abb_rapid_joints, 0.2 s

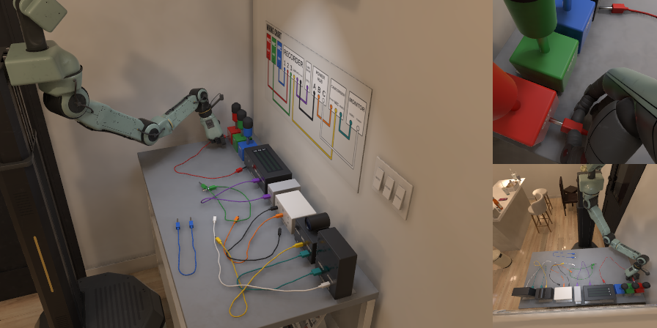R joints -35 45 58 -16 -95 135, 714 378 825, 36 47 -81, 0 -86 -50, 1, tips 23 41 128, 26 69 131, 8 54 76, -14 51 68. Torso joints 566. Base. Camera 212 -1566 1894, 26 81 -52, 95 -32 -1
MoveAbsJ [-35.4,45.3,58.4,-16.5,-94.8,134.5], vmax, fine, tool0;
g_MoveTo 1.4;
Set_thumb [23.2,41.0,128.0];
Set_index [26.4,68.7,130.7];
Set_middle [8.1,54.2,76.0];
Set_ring [-13.7,51.3,67.9];
Set_torso [565.9];
Set_base [0.0,0.0,0.0];

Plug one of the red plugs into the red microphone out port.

MoveAbsJ [-35.3,45.9,57.4,-16.5,-94.2,134.4], vmax, fine, tool0;
g_MoveTo 0.0;
Set_thumb [24.6,56.4,120.2];
Set_index [27.4,52.9,120.9];
Set_middle [8.1,54.2,75.9];
Set_ring [-13.6,50.4,68.3];
Set_base [0.2,0.0,0.0];
